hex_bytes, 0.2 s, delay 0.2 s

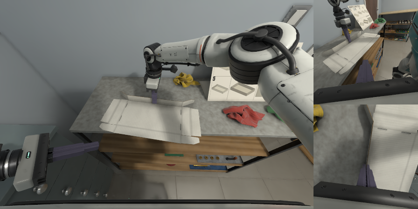R -11 434 410, 0 100 0, -17 0 -99, 1. L -222 386 143, 76 50 42, 48 1 -87, 0. Base. Head 0 49. Camera 1353, 0 75 66, 100 0 0

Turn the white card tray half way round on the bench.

80B843801800800800FFB800800800800800800FFF800800800800800
